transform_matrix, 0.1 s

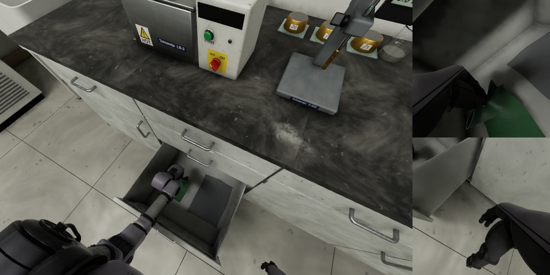R 131 -268 386, -43 0 -90, 90 -1 -43, 78, tips 15 0 125, 25 93 126, 5 93 125, -11 40 66, -27 38 59. L 338 280 214, -9 0 -100, -100 0 9, 0, tips 13 -42 125, 21 -51 126, 5 -50 127, -12 -43 56, -28 -40 51. Base. Head 29 63. Camera 216 30 1193, 40 22 -89, 48 -88 0
right matrix: 0.007 0.904 -0.427 0.131 1.000 -0.006 0.004 -0.268 0.001 -0.427 -0.904 0.386; gripper: 0.078; thumb: 0.015 0.000 0.125; index: 0.025 0.093 0.126; middle: 0.005 0.093 0.125; ring: -0.011 0.040 0.066; little: -0.027 0.038 0.059
left matrix: 0.002 -0.996 -0.092 0.338 -1.000 -0.002 -0.001 0.280 0.001 0.092 -0.996 0.214; gripper: 0.000; thumb: 0.013 -0.042 0.125; index: 0.021 -0.051 0.126; middle: 0.005 -0.050 0.127; ring: -0.012 -0.043 0.056; little: -0.028 -0.040 0.051
base: 0.000 0.000 0.000
head: 0.500 1.100

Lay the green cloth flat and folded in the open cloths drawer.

right index: 0.025 0.094 0.125; middle: 0.005 0.094 0.125; ring: -0.012 0.040 0.065; little: -0.027 0.037 0.060
left matrix: 0.003 -0.995 -0.098 0.345 -1.000 -0.002 -0.005 0.280 0.005 0.098 -0.995 0.209; thumb: 0.022 -0.087 0.097; index: 0.019 -0.026 0.114; middle: 0.005 -0.026 0.111; little: -0.027 -0.040 0.051
